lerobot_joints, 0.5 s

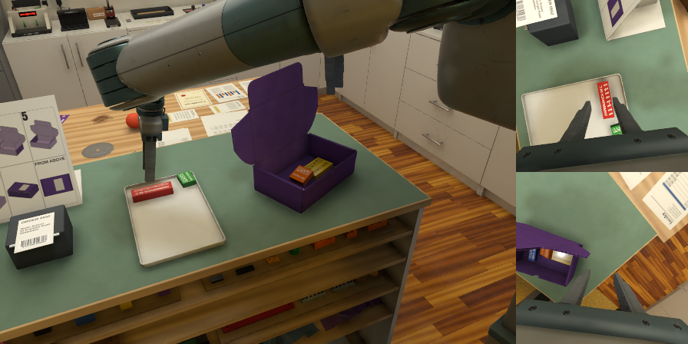R joints 68 30 -75 83 -106 95 -156, 674 -192 200, -10 -3 -99, 44 -90 -2, 56. L joints 66 37 -86 64 -114 75 -73, 731 402 90, 3 19 -98, 97 -25 -2, 51. Torso joints 933. Base. Camera -184 626 662, 71 -44 -55, -54 -84 -3
{"right_j1.pos": 68.4, "right_j2.pos": 29.6, "right_j3.pos": -75.2, "right_j4.pos": 82.5, "right_j5.pos": -106.5, "right_j6.pos": 95.4, "right_j7.pos": -155.5, "right_grip.pos": 43, "left_j1.pos": 66.0, "left_j2.pos": 37.3, "left_j3.pos": -85.6, "left_j4.pos": 63.9, "left_j5.pos": -114.5, "left_j6.pos": 75.3, "left_j7.pos": -73.4, "left_grip.pos": 40, "t1.pos": 933.2, "forward.pos": 0.0, "left.pos": 0.0, "turn_left.pos": 0.0}

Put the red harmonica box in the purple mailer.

{"right_j1.pos": 68.4, "right_j2.pos": 29.6, "right_j3.pos": -75.2, "right_j4.pos": 82.4, "right_j5.pos": -106.4, "right_j6.pos": 95.4, "right_j7.pos": -155.6, "right_grip.pos": 43, "left_j1.pos": 64.7, "left_j2.pos": 35.4, "left_j3.pos": -85.9, "left_j4.pos": 59.7, "left_j5.pos": -115.7, "left_j6.pos": 73.1, "left_j7.pos": -72.1, "left_grip.pos": 40, "t1.pos": 933.2, "forward.pos": 0.0, "left.pos": 0.0, "turn_left.pos": 0.0}
